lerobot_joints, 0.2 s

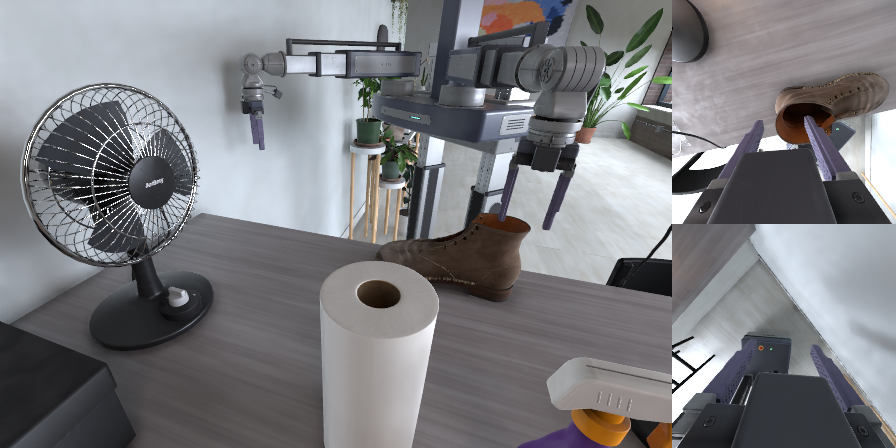R joints -4 88 88 0 -90 4, 625 -132 1087, 0 0 -100, 0 -100 0, 80. L joints 60 60 84 0 -90 -23, 326 639 1087, 0 -1 -100, 59 -81 1, 60. Torso joints 836. Camera 852 955 1336, -38 -80 -46, -90 43 0
{"right_j1.pos": -3.7, "right_j2.pos": 88.3, "right_j3.pos": 88.4, "right_j4.pos": 0.0, "right_j5.pos": -90.0, "right_j6.pos": 3.7, "right_grip.pos": 100, "left_j1.pos": 59.6, "left_j2.pos": 60.1, "left_j3.pos": 83.8, "left_j4.pos": 0.3, "left_j5.pos": -90.1, "left_j6.pos": -23.3, "left_grip.pos": 75, "t1.pos": 835.8}

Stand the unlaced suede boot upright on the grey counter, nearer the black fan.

{"right_j1.pos": -3.7, "right_j2.pos": 88.3, "right_j3.pos": 88.3, "right_j4.pos": 0.0, "right_j5.pos": -90.0, "right_j6.pos": 3.7, "right_grip.pos": 100, "left_j1.pos": 60.9, "left_j2.pos": 57.8, "left_j3.pos": 81.4, "left_j4.pos": -0.2, "left_j5.pos": -90.0, "left_j6.pos": -23.7, "left_grip.pos": 75, "t1.pos": 835.8}
